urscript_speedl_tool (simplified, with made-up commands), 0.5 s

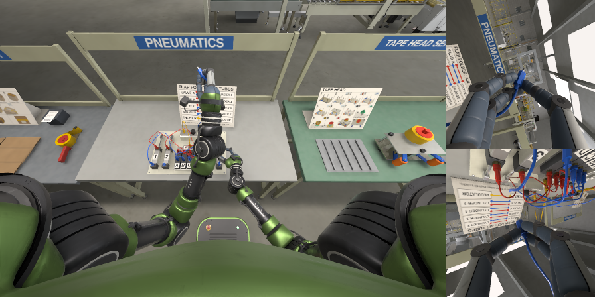R -11 739 418, -57 25 78, -81 -1 -59, 2, tips 0 -8 144, 12 10 146, -12 12 147. L -61 296 441, -20 -10 97, 35 -94 -2, 0, tips 0 9 144, 12 -13 147, -12 -1 144. Base. Head 0 60. Camera 937, 0 87 50, 100 0 0

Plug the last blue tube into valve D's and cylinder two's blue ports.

right: speedl(in_tool([-0.001, -0.017, -0.017, 0.03, -0.04, 0.00]), a=5)
right: rq_move(238)
right: set_thumb([0.000, -0.048, 0.015])
right: set_index([0.000, 0.038, 0.009])
right: set_middle([0.000, 0.036, 0.009])
left: speedl(in_tool([-0.039, 0.075, 0.000, -0.07, 0.05, -0.03]), a=5)
left: rq_move(255)
left: set_thumb([0.000, 0.000, 0.000])
left: set_index([0.000, 0.000, 0.000])
left: set_middle([0.000, 0.000, 0.000])
set_base([0.000, 0.000, 0.000])
set_head([0.00, 0.00])
